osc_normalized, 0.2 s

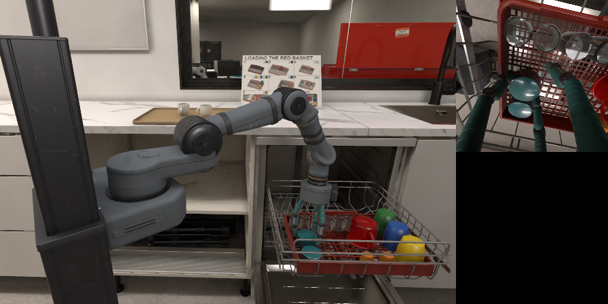R 603 -116 353, -12 -4 -99, 95 28 -12, 80. Base. Camera -113 -624 958, 55 77 -33, 81 -58 0

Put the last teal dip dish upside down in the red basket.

[-0.001, 0.000, -0.031, 0.000, 0.000, 0.000, 0.36, 0.000, 0.000, 0.000]
